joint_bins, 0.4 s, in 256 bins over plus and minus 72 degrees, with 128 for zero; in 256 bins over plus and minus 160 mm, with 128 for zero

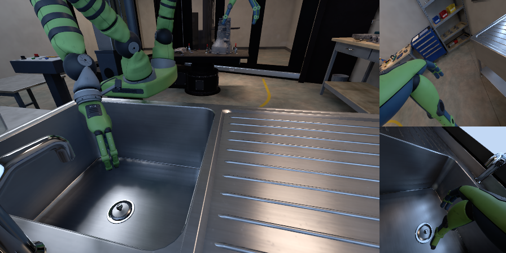R joints 127 22 58 125 28 -11 -64, 234 -724 847, -2 0 -100, 64 -77 -1, 82, tips 15 -8 143, 23 90 143, 6 90 144. L joints -56 26 -14 96 -43 50 63, 554 -78 1166, 0 0 -100, -100 0 0, 118, tips 15 27 141, 23 -110 144, 6 -110 144. Torso joints 459. Camera 561 -1066 1164, -22 84 -49, 97 23 -3

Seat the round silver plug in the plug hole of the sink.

133 117 133 129 112 135 151 195 128 125 128 128 132 128 128 132 128 128 128 128 128 128 128 128 255 128 128 128 128 128 128 128 128 128 128
